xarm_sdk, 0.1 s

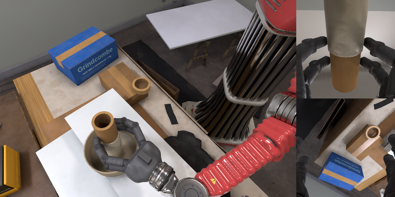R 468 54 462, 0 0 -100, 0 100 0, 126, tips 18 -74 147, 18 74 147, -18 74 147, -18 -74 147. L 574 574 321, 87 -50 -3, 50 87 1, 53, tips 18 34 146, 18 -35 146, -18 -33 147, -18 32 146. Camera 445 760 761, 9 -58 -81, -99 -14 0
right.set_servo_cartesian([467.9, 54.0, 462.1, -180.0, -0.1, -180.0])
right.set_gripper_position(850)
right.move_thumb(18.4, -73.8, 146.7)
right.move_index(18.4, 73.6, 146.7)
right.move_middle(-18.4, 73.6, 146.7)
right.move_ring(-18.4, -73.6, 146.7)
left.set_servo_cartesian([574.1, 573.6, 321.4, 169.6, 88.3, 139.6])
left.set_gripper_position(355)
left.move_thumb(18.4, 33.7, 146.3)
left.move_index(18.4, -35.0, 146.3)
left.move_middle(-18.4, -32.7, 146.5)
left.move_ring(-18.4, 32.0, 146.2)

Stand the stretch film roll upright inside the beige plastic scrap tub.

right.set_servo_cartesian([468.0, 54.1, 462.2, -180.0, 0.0, -180.0])
left.set_servo_cartesian([574.2, 573.4, 320.3, 171.0, 88.2, 141.0])
left.set_gripper_position(388)
left.move_thumb(18.4, 38.3, 146.3)
left.move_index(18.4, -39.0, 146.3)
left.move_middle(-18.4, -37.2, 146.5)
left.move_ring(-18.4, 37.0, 146.2)
